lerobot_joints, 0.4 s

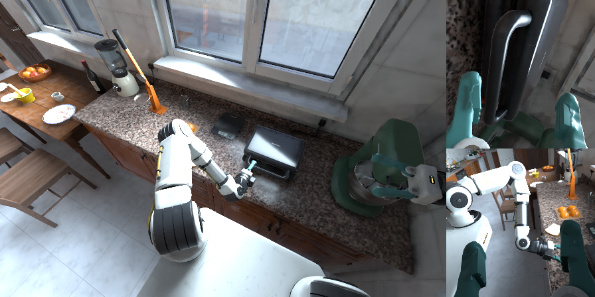R joints 81 117 128 115 151 -85 -50, 346 -192 539, -6 99 -12, 99 7 10, 72. L joints 40 83 37 127 -14 -74 43, 463 111 148, 91 -8 -41, 41 -4 91, 72. Torso joints 907. Camera 9 32 901, 54 27 -80, 45 -89 0
{"right_j1.pos": 81.4, "right_j2.pos": 116.8, "right_j3.pos": 128.2, "right_j4.pos": 114.6, "right_j5.pos": 150.6, "right_j6.pos": -84.6, "right_j7.pos": -50.5, "right_grip.pos": 100, "left_j1.pos": 40.4, "left_j2.pos": 82.9, "left_j3.pos": 37.1, "left_j4.pos": 126.8, "left_j5.pos": -13.7, "left_j6.pos": -73.8, "left_j7.pos": 42.8, "left_grip.pos": 100, "t1.pos": 906.9}

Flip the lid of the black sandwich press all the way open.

{"right_j1.pos": 81.6, "right_j2.pos": 117.2, "right_j3.pos": 127.8, "right_j4.pos": 114.7, "right_j5.pos": 150.3, "right_j6.pos": -84.8, "right_j7.pos": -50.7, "right_grip.pos": 100, "left_j1.pos": 40.0, "left_j2.pos": 84.0, "left_j3.pos": 37.1, "left_j4.pos": 126.4, "left_j5.pos": -12.8, "left_j6.pos": -73.1, "left_j7.pos": 44.2, "left_grip.pos": 100, "t1.pos": 909.3}
